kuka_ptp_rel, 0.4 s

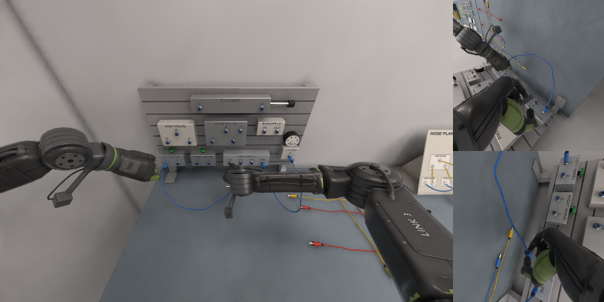R joints 82 23 -99 105 29 -76 23, 543 -59 960, 49 -53 -69, 62 77 -16, 3, tips 18 33 106, 18 58 108, 7 45 64, -10 43 57, -21 41 52. L joints 115 74 -107 125 86 -54 -64, 468 266 1094, 73 24 -64, 7 90 42, 13, tips 17 -27 107, 17 -67 108, 6 -43 74, -10 -41 66, -21 -39 60. Torso joints 464. Base. Head 0 37. Camera 110 2 1447, 80 0 -61, 0 -100 0

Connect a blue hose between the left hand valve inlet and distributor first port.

R: PTP_REL {A1 2.48, A2 1.61, A3 0.29, A4 -0.91, A5 5.70, A6 9.96, A7 -11.59}
R: GRIP(0.0)
L: PTP_REL {A1 0.08, A2 -0.01, A3 0.04, A4 0.00, A5 0.08, A6 -0.08, A7 -0.01}
L: GRIP(13.2)
